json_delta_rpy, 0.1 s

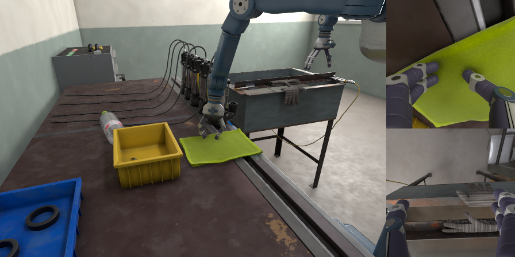R 660 -225 245, 0 0 -100, 0 100 0, 126, tips 0 -75 146, 12 74 147, -12 74 147. L 459 484 24, -14 16 -98, -50 -87 -7, 36, tips 0 27 146, 12 -26 147, -12 -26 147. Camera -442 830 511, 87 -26 -42, -29 -96 -2

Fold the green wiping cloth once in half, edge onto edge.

{}
